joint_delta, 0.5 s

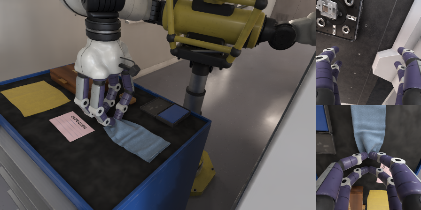R joints 104 18 -94 71 103 -94 65, 810 -116 26, 0 1 -100, 98 -19 0, 0, tips 30 -14 232, 29 12 231, -29 10 231, -29 -9 230. L joints 2 114 2 87 -66 95 -91, 517 867 134, 0 0 -100, 0 -100 0, 202, tips 29 117 235, 29 -117 234, -29 -117 234, -29 117 234. Torso joints 549. Camera 1250 206 417, -79 -29 -54, -40 91 10

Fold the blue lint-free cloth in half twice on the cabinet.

R536450514430519457491499t500519491i500473487m500474487r500526487 L501499499501499499501500 T501
